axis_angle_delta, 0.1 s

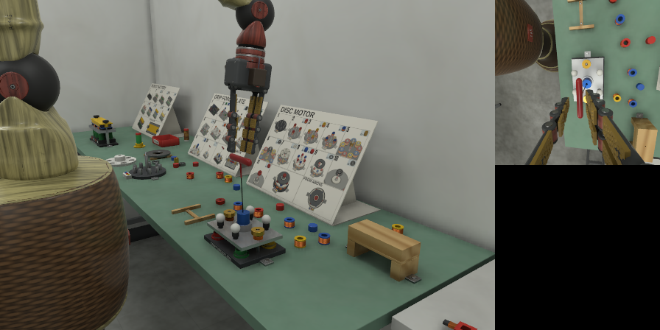R 444 -149 251, -17 -5 -98, 98 13 -17, 30. Base. Camera 98 -934 449, 40 87 -28, 91 -42 -1

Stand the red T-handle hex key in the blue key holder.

position: -0.8 0.5 3.5; rotation: 0.27 0.96 -0.07 0.1; gripper: 6.0
